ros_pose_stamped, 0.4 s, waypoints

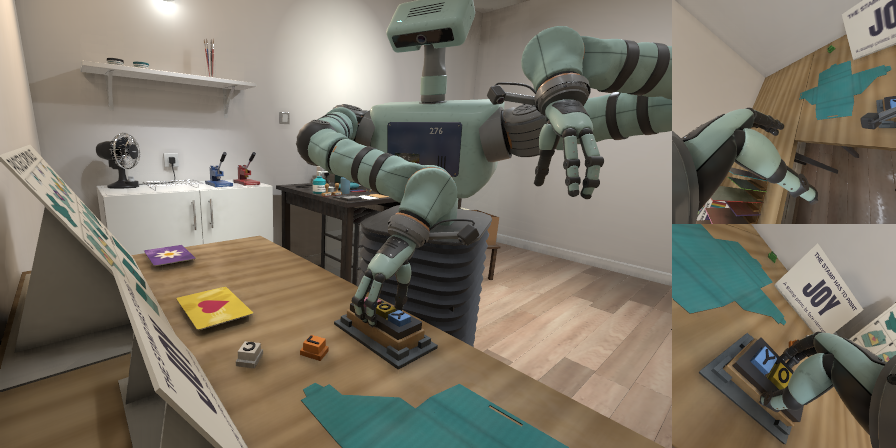R 546 98 40, -1 -1 -100, 93 -37 0, 45, tips 13 9 104, 18 67 105, 3 67 105. L 439 292 241, 0 0 -100, -90 -43 0, 81, tips 13 10 103, 18 -89 104, 3 -90 105. Base. Camera 992 272 290, -84 -49 -24, -51 86 3
right_pose: {position: {x: 0.5457, y: 0.0982, z: 0.0397}, orientation: {x: 0.827, y: 0.563, z: -0.007, w: 0.004}}
right_gripper: {position: 0.0452}
right_thumb: {thumb_x: 0.0129, thumb_y: 0.0092, thumb_z: 0.1043}
right_index: {index_x: 0.0178, index_y: 0.0669, index_z: 0.1053}
right_middle: {middle_x: 0.0031, middle_y: 0.0672, middle_z: 0.1050}
left_pose: {position: {x: 0.4388, y: 0.2917, z: 0.2410}, orientation: {x: 0.847, y: -0.532, z: 0.000, w: 0.001}}
left_gripper: {position: 0.0806}
left_thumb: {thumb_x: 0.0127, thumb_y: 0.0103, thumb_z: 0.1033}
left_index: {index_x: 0.0178, index_y: -0.0891, index_z: 0.1042}
left_middle: {middle_x: 0.0034, middle_y: -0.0896, middle_z: 0.1052}
base: {forward: 0.0000, left: 0.0000, turn_left: 0.000}

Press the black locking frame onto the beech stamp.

right_pose: {position: {x: 0.5459, y: 0.0974, z: 0.0430}, orientation: {x: 0.827, y: 0.562, z: -0.008, w: 0.003}}
right_gripper: {position: 0.0305}
right_thumb: {thumb_x: 0.0134, thumb_y: 0.0242, thumb_z: 0.1025}
right_index: {index_x: 0.0178, index_y: 0.0571, index_z: 0.1041}
right_middle: {middle_x: 0.0032, middle_y: 0.0615, middle_z: 0.1041}
left_pose: {position: {x: 0.4396, y: 0.2915, z: 0.2408}, orientation: {x: 0.847, y: -0.532, z: -0.001, w: 0.001}}
